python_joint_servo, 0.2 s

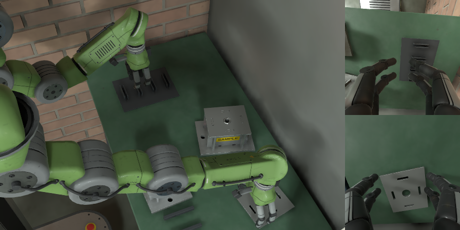R joints 6 45 7 25 153 92 60, 640 -259 40, 0 0 -100, 6 100 0, 103, tips 18 -60 147, 18 60 146, -18 59 147, -18 -59 147. L joints 10 -14 52 74 121 146 21, 463 267 146, 0 0 -100, -1 100 0, 26, tips 18 21 146, 18 -21 147, -18 -21 147, -18 21 146. Torso joints 806. Base. Camera 184 -658 1223, 24 55 -80, 92 -39 1
right.servo_j([0.109, 0.782, 0.121, 0.440, 2.663, 1.602, 1.046])
right.gripper.move(0.103)
right.move_thumb(0.018, -0.060, 0.147)
right.move_index(0.018, 0.060, 0.146)
right.move_middle(-0.018, 0.059, 0.147)
right.move_ring(-0.018, -0.059, 0.147)
left.servo_j([0.181, -0.246, 0.909, 1.288, 2.117, 2.552, 0.375])
left.gripper.move(0.026)
left.move_thumb(0.018, 0.021, 0.146)
left.move_index(0.018, -0.021, 0.147)
left.move_middle(-0.018, -0.021, 0.147)
left.move_ring(-0.018, 0.021, 0.146)
torso.move(0.806)
base.move(0.000, 0.000, 0.000)

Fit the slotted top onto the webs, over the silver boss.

right.servo_j([0.103, 0.993, -0.001, 0.210, 2.731, 1.419, 1.072])
right.move_index(0.018, 0.060, 0.147)
right.move_ring(-0.018, -0.060, 0.147)
left.servo_j([0.182, -0.248, 0.911, 1.290, 2.115, 2.554, 0.373])
left.move_middle(-0.018, -0.022, 0.146)
